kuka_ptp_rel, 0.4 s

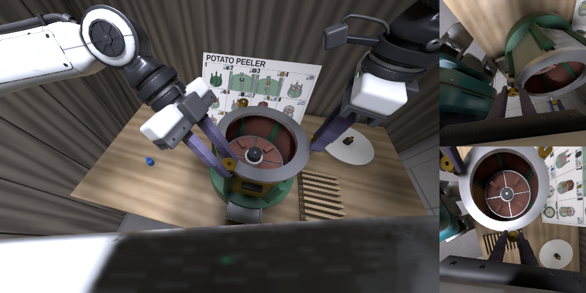R joints 95 62 -71 128 -73 107 -167, 332 -247 248, 0 0 -100, 82 -57 0, 29. L joints 93 36 -83 118 122 -65 137, 282 -27 243, -33 -55 -77, 85 -52 0, 28. Torso joints 327. Base. Head -3 56. Camera 141 -4 524, 56 -3 -83, -5 -100 0

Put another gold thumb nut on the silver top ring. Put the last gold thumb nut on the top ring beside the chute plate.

R: PTP_REL {A1 -0.25, A2 -0.02, A3 -0.12, A4 -0.05, A5 -0.33, A6 -0.17, A7 -0.13}
R: GRIP(25.8)
L: PTP_REL {A1 -0.35, A2 0.07, A3 -0.25, A4 -0.01, A5 -0.34, A6 0.17, A7 -0.26}
L: GRIP(24.7)
